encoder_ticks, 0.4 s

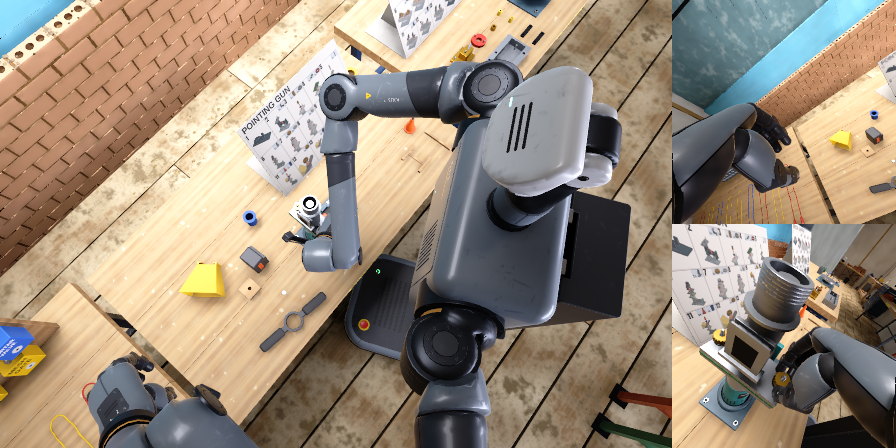R joints 66 18 -110 102 70 -97 -143, 346 -51 185, 17 -5 -98, -27 -96 0, 16, tips 16 30 123, 25 63 124, 6 63 124, -13 40 63. L joints 83 124 -66 128 115 -59 6, 471 370 659, 0 0 -100, -94 34 0, 32, tips 17 -23 124, 26 -71 125, 6 -71 124, -13 -40 66. Torso joints 880. Base. Camera 229 252 1302, 8 -28 -96, -96 -28 0
2798,2248,801,3208,2843,946,424,16,16,30,123,25,63,124,6,63,124,-13,40,63,2994,3458,1299,3499,3354,1381,2117,32,17,-23,124,26,-71,125,6,-71,124,-13,-40,66,880,0,0,2048

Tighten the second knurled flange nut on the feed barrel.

2726,2276,943,3110,2987,949,629,2,16,32,123,25,62,124,6,62,124,-13,40,62,2995,3460,1299,3501,3355,1381,2117,31,17,-23,124,26,-72,125,6,-71,124,-13,-40,66,880,0,0,2048
